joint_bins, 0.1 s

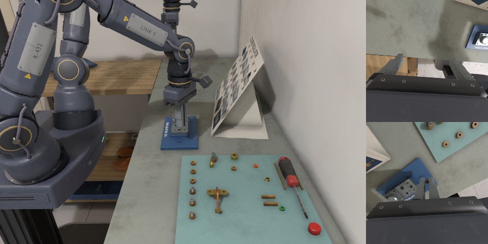R joints -39 42 -17 91 -8 58 60, 462 -18 953, -1 -1 -100, -49 -87 1, 8. L joints 12 11 -5 80 -18 83 -16, 424 415 1102, 0 0 -100, 0 -100 0, 110. Torso joints 505. Base. Camera 498 -761 1350, -4 88 -47, 100 2 -4

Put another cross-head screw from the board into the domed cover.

120 136 128 120 134 132 146 0 128 128 128 128 128 128 128 255 128 128 128 128
